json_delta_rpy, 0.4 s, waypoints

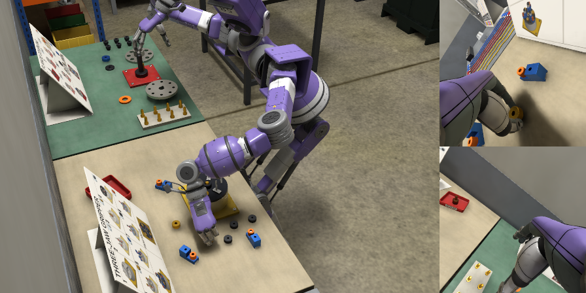R 422 -156 331, 0 0 -100, 100 0 0, 96, tips 15 -12 123, 21 106 124, 4 106 125, -13 107 122. L 516 517 19, -24 6 -97, -23 -97 0, 10, tips 15 -29 124, 16 -65 125, 7 -44 71, -10 -40 63. Base. Camera 888 1447 1211, -32 -70 -64, -90 43 -2

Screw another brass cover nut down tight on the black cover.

{"left": {"position": {"x": -1.0, "y": -0.5, "z": 18.7}, "rotation": {"roll": 0.0, "pitch": 0.0, "yaw": 0.5}, "grip": 0.00, "thumb": {"thumb_x": 1.7, "thumb_y": -16.7, "thumb_z": -5.4}, "index": {"index_x": 2.1, "index_y": 16.4, "index_z": -5.2}, "middle": {"middle_x": 0.0, "middle_y": -0.1, "middle_z": -4.3}, "ring": {"ring_x": 0.0, "ring_y": 0.0, "ring_z": -3.5}}, "base": {"forward": -0.1, "left": 0.0, "turn_left": 0.0}}
